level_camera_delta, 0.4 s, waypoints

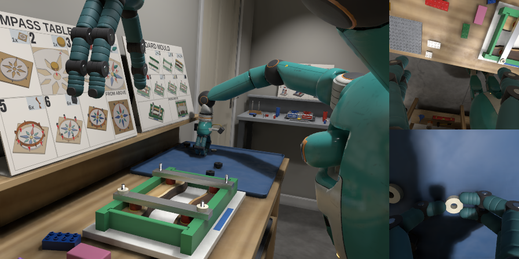R 55 356 1279, 0 100 0, -37 0 -93, 17, tips 0 -19 129, 12 15 130, -12 15 130. L -93 19 393, 0 100 0, 20 0 98, 126, tips 0 75 145, 12 -74 147, -12 -74 147. Base. Camera 1218, 1 19 98, 100 -5 0

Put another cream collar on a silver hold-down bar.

R500490500500500500484t500504499i500498499m500498499 L500500500 B500500500
